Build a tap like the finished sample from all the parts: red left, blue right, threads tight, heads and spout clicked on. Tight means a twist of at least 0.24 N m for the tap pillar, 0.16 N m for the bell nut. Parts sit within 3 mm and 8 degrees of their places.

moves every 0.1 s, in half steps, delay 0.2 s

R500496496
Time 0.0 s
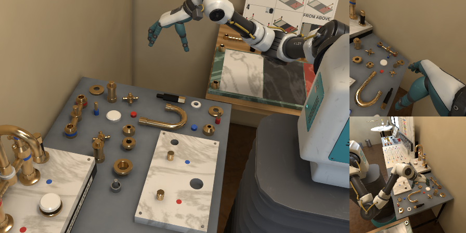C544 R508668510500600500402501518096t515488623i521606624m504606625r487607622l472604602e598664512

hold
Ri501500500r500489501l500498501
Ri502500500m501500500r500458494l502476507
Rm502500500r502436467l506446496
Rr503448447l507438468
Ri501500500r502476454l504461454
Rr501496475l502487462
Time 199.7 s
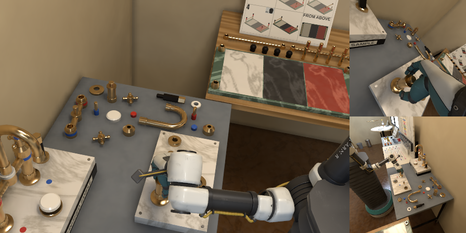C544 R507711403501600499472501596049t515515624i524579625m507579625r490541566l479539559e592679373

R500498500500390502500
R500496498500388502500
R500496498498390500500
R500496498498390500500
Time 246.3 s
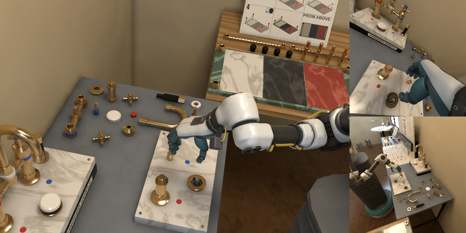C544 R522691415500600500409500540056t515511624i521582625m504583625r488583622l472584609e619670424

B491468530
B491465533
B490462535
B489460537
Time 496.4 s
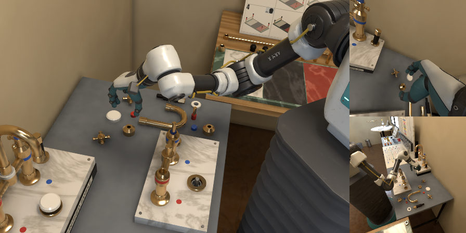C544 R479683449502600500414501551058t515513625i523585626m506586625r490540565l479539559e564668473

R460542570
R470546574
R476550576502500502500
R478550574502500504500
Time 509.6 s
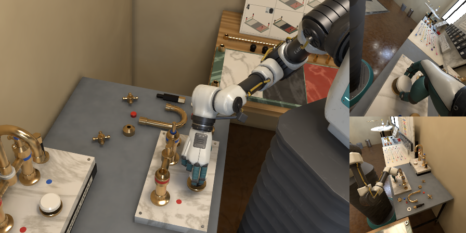C544 R534715418500600499482499402045t514513624i524573625m506573625r490543556l478542551e598663491

R498500496
R498502496
R498504496
R498506496
R498508496
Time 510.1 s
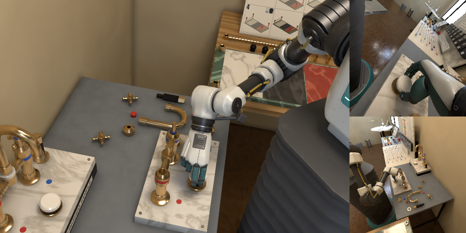C544 R534715417500600499482499402045t514513624i524573625m506573625r490543556l478542551e598663490

hold
R500502498
hold
hold
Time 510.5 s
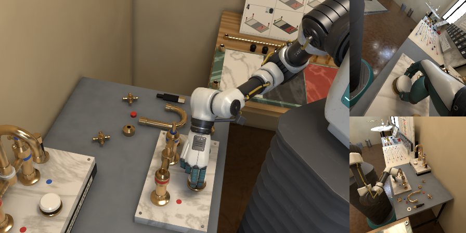C544 R533717417500600499482499402045t514513624i524573625m506573625r490543556l478542551e599665488

Rt502516498i498493499
hold
hold
hold
hold
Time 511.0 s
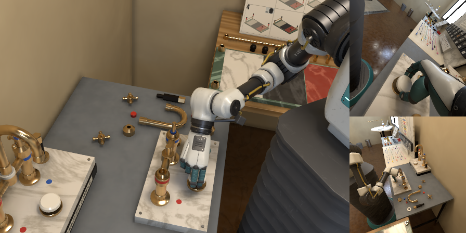C544 R533717417500600499482499402045t514513624i523573625m506573625r490543556l478542551e599665488

R502496496
R502498496
R502500496
R500502496
R498502496
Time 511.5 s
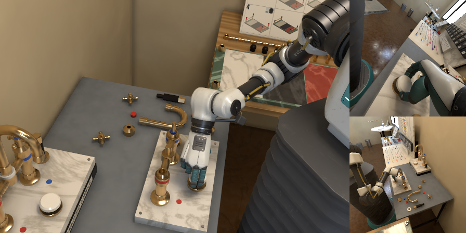C544 R534717417500600499482499402045t515513624i523573625m506573625r490543556l478542551e599665488

R498502498
R498500498
R498500498
R498502496
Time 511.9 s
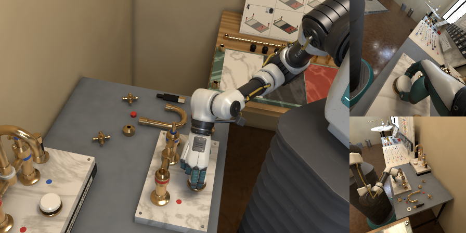C544 R534718417500600499482499402045t515513624i523573625m506573625r490543556l478542551e600665488

R500502496
R502502496
hold
hold
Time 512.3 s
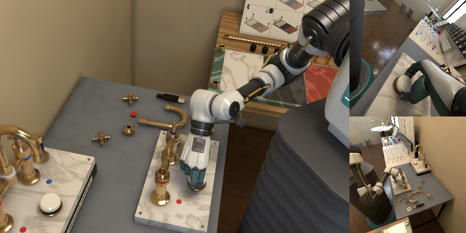C544 R533719417500600499482499402045t515513624i523573625m506573625r490543556l478542551e600666487

hold
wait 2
R498500498
hold
R498502496
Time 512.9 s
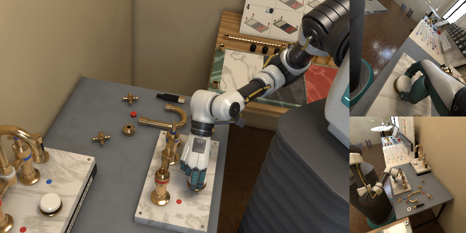C544 R534719417500600499482499402045t515513624i523573625m506573625r490543556l478542551e600666487

R498502496
R498502498
R500504498
Rt500516498
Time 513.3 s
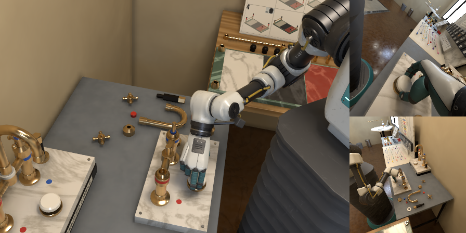C544 R533719417500600499482499402045t515513624i523573625m506572625r490543556l478542551e600666486

hold
hold
hold
hold
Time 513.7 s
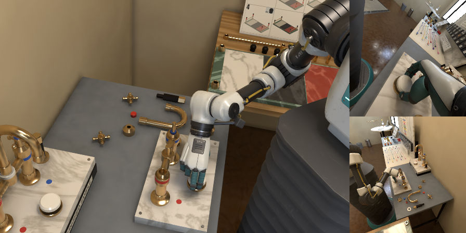C544 R533720417500600499482499402045t515513624i523573625m506572625r490543556l478542551e600666486

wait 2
Rt500508499i500496499m500497499
Rt501500500i500499500m500499500
Rt500498500i500502500m500502500
R500502498t500496500i500505500m500504500
Rt500492500i500513500m500513500r500499502l500499501
Rt500493500m500512500r500497503l501498505
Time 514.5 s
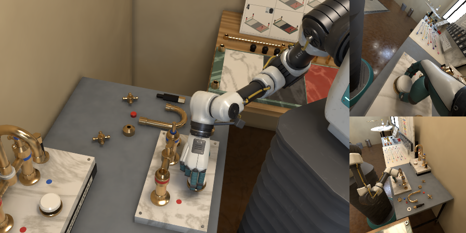C544 R533720417500600499482499402048t515511624i523574625m506574625r490543556l478542551e600666486

Rt500499500i500507500m500508500r500498506l500499503
Rt500503500r500499504l501498506
Rr500500503
R498496498r500500502
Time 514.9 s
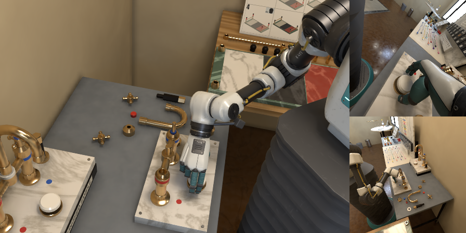C544 R533720417500600499482499402065t515505624i523585625m506585625r490540560l478540554e600666486

R498490498i501500500r500500502l500500502
R500482498r500500502
R500472496r500500502
R500462496r500500502
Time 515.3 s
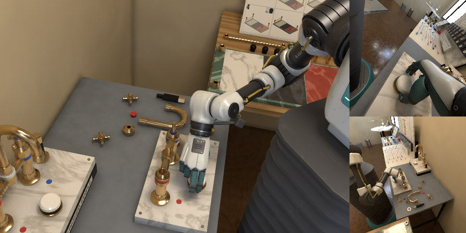C544 R533720417500600499482499402063t515508624i523585625m506585625r490540563l479539558e600666487

R498456496r500500502
R498458498
R498466498
R500478496
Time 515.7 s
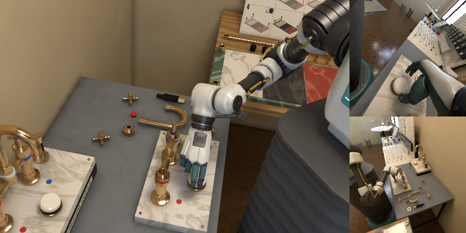C544 R533712417500600499482499402063t515508624i524585625m506585625r490540565l478539559e597662491

R500488496
hold
hold
hold
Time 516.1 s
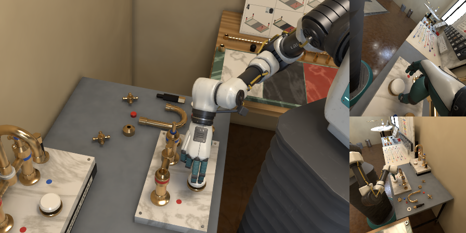C544 R533708417500600499482499402063t515508624i524585625m506585625r490540566l478539559e594659495

B500502496
B502508485
B504517469
B505525454
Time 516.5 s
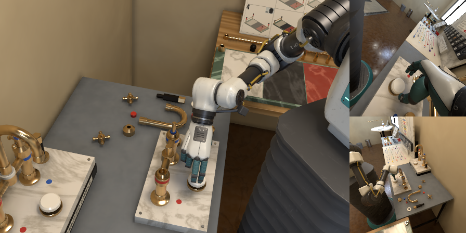C544 R533708418500600498481498402063t515508624i524585625m506585625r490540566l478539559e594659495

B507531442
B508534435
B508536432
B508535433
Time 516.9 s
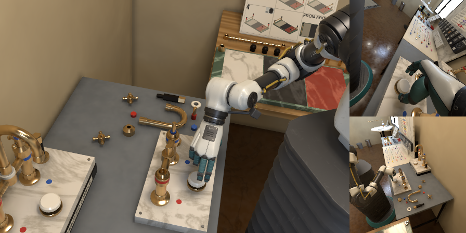C544 R540708418499600499467498406063t515508624i524585625m506585625r490540566l478539559e610660487

B508531441
B506526451
B504519463
B502510480
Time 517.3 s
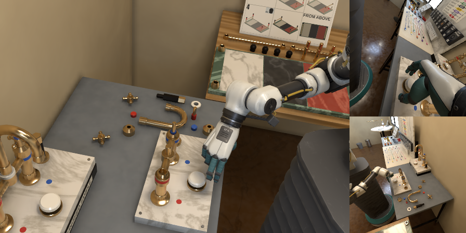C544 R549708418499600499450499414063t515508624i524585625m506585625r490540566l478539559e630659473

hold
hold
hold
hold
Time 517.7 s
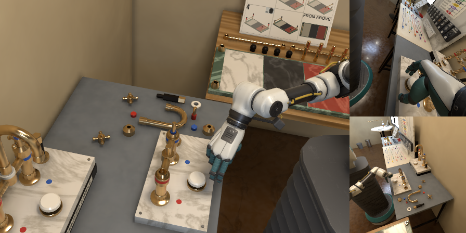C544 R551708418499600499445499416063t515508624i524585625m506585625r490540566l478539559e637658467

hold
hold
hold
hold
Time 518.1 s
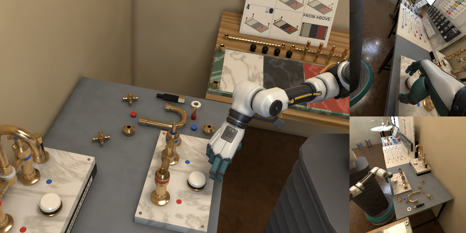C544 R551708418499600499445499416063t515508624i524585625m506585625r490540566l478539559e637659467

hold
hold
hold
Ri499501500m500499500
